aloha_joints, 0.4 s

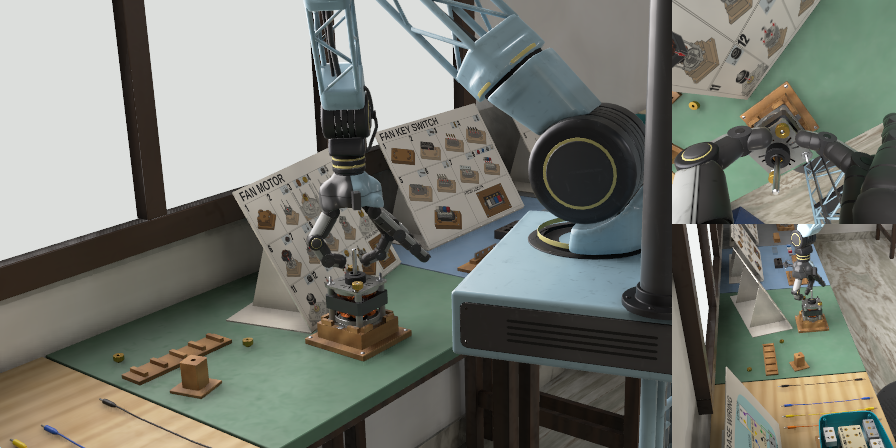R joints 2 43 -38 117 46 36 74, 548 -308 932, 0 0 -100, -82 -57 0, 28, tips 0 -27 158, 30 124 157, 0 24 160, -30 125 157. Torso joints 580. Base. Camera -184 1257 1524, 42 -86 -29, -90 -42 -6
[0.031, 0.749, -0.667, 2.038, 0.794, 0.636, 1.289, 0.18, 0.000, -0.027, 0.158, 0.030, 0.124, 0.157, 0.000, 0.024, 0.160, -0.030, 0.125, 0.157, 0.580, 0.000, 0.000, 0.000]

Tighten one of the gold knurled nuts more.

[0.073, 0.744, -0.610, 2.038, 0.758, 0.599, 1.123, 0.18, 0.000, -0.027, 0.158, 0.030, 0.124, 0.157, 0.000, 0.024, 0.160, -0.030, 0.125, 0.157, 0.580, 0.000, 0.000, 0.000]
